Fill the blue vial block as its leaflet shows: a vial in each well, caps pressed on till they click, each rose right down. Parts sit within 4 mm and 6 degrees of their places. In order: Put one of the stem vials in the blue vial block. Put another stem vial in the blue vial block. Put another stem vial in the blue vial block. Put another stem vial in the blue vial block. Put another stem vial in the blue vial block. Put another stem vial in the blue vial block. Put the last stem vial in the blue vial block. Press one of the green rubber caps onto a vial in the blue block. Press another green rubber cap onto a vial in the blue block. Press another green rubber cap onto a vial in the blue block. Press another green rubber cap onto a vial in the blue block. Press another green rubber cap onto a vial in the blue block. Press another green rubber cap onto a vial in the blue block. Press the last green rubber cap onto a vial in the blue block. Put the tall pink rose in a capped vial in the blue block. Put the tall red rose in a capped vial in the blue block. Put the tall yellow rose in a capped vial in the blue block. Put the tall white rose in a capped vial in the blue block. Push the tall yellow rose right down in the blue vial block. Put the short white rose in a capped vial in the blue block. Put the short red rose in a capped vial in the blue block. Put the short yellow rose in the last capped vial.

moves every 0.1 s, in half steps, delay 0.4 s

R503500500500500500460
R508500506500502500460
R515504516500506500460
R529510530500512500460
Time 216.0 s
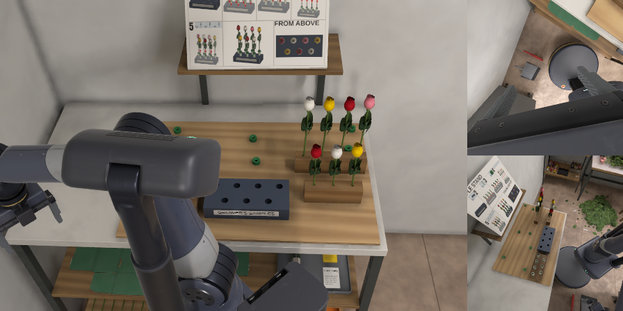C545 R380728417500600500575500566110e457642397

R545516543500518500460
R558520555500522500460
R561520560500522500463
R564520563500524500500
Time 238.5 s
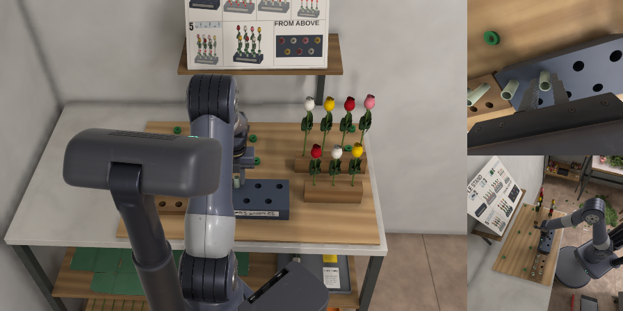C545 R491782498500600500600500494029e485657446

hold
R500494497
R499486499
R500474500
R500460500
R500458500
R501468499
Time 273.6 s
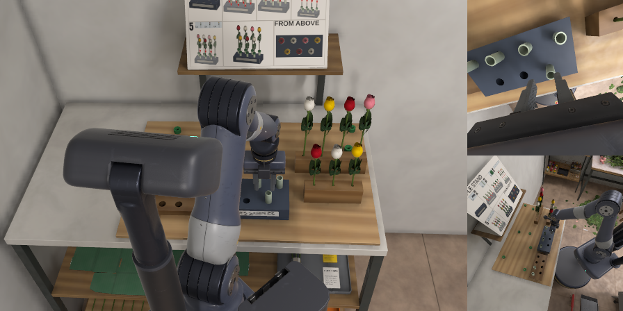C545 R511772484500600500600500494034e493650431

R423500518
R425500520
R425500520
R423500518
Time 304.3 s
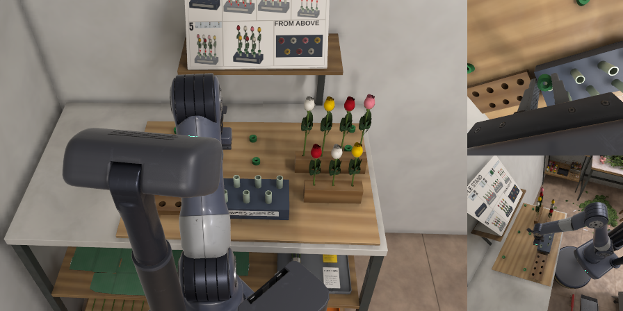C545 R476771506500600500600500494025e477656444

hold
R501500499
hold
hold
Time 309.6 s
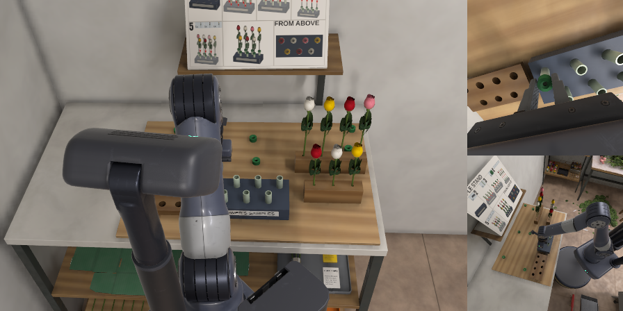C545 R475776500500600500600500494025e477655442

R500508497
hold
hold
hold
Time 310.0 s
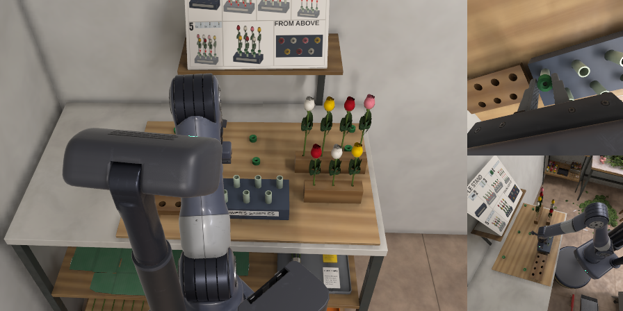C545 R475778500500600500600500494025e477656444

R500502497500500500517
hold
hold
hold
hold
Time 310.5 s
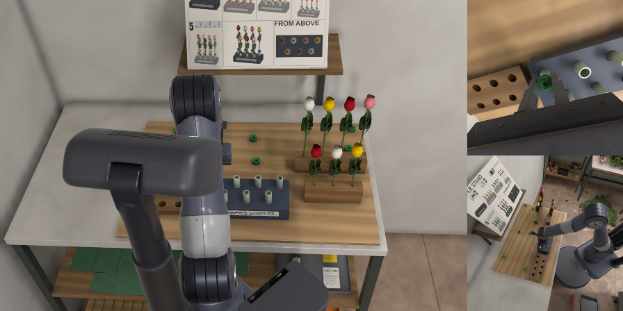C545 R475779500500600500600500494025e477656444

R500500500
hold
hold
hold
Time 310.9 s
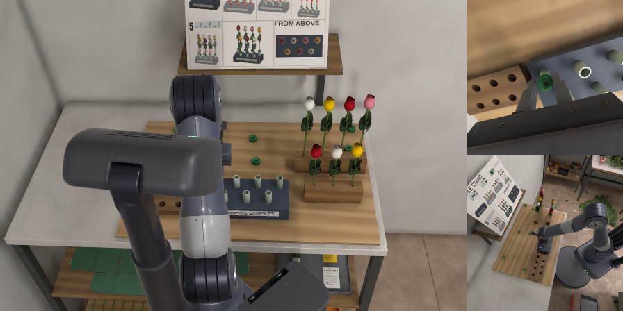C545 R475779500500600500600500494039e477656444

hold
R500496500
R500488500
R500478500
R499468499
R499466499
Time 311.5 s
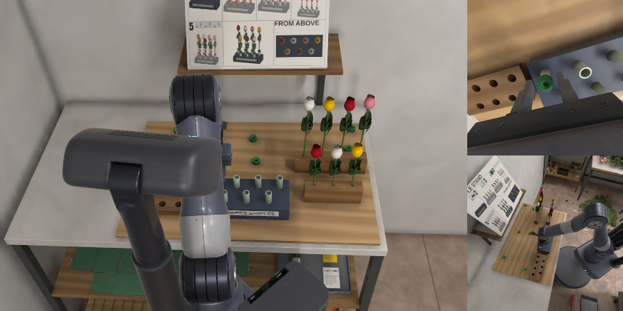C545 R475779500500600500600500494042e477656445

R500474500
R500484500
hold
R501498499
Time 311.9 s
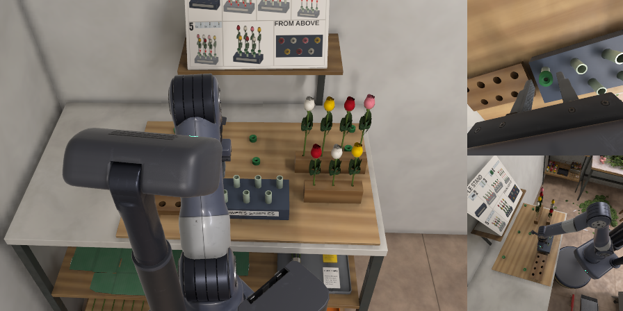C545 R475774500500600500600500494042e477655442

hold
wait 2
R490498504
R477498511
R459500521
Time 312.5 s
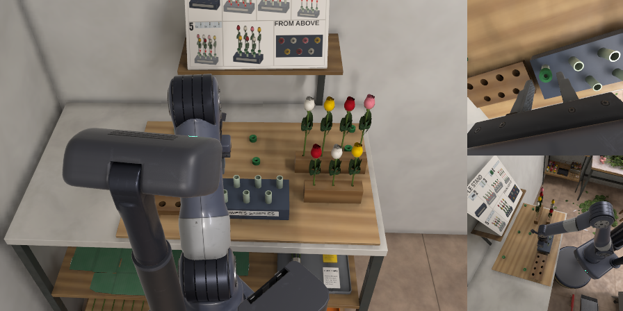C545 R475771500500600500600500494042e477653440

R440500527
R432500530
R432504530
R433510531
R433516531
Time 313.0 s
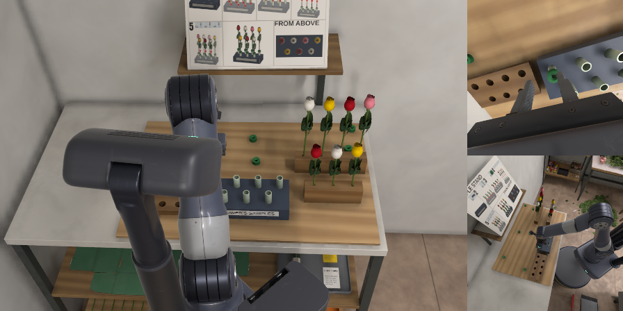C545 R470771502500600500600500494042e475654441

R433522531
R434524530
R433524531
R432526533
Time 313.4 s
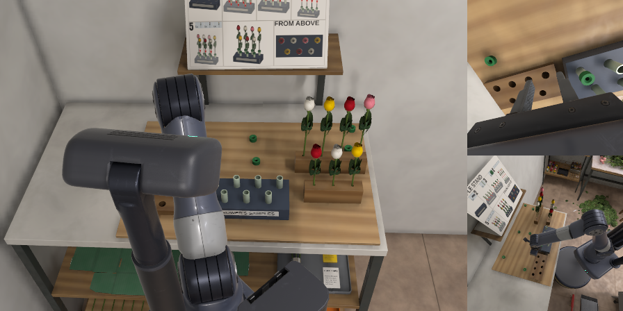C545 R455772509501600500600499494042e467658446

R433528531
R440532527
R454542519
R469550511
